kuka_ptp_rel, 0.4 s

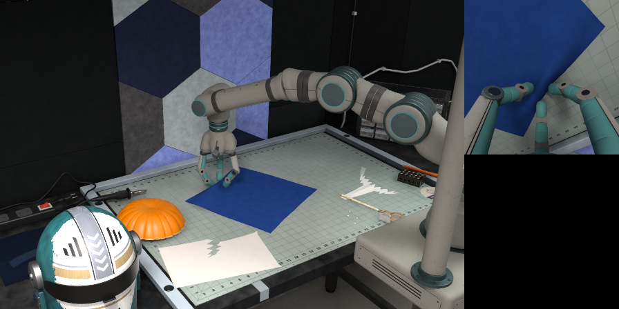R joints -26 58 8 47 0 68 2, 712 269 19, 0 0 -100, 91 41 0, 33, tips 0 -27 179, 22 13 179, -22 13 179. Camera -660 1103 867, 76 -49 -43, -54 -84 1

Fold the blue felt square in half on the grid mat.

GRIP(16.5)
SET_thumb({thumb_x 0.0, thumb_y 5.7, thumb_z 0.9})
SET_index({index_x -5.4, index_y -3.2, index_z 0.8})
SET_middle({middle_x 5.1, middle_y -3.0, middle_z 0.9})
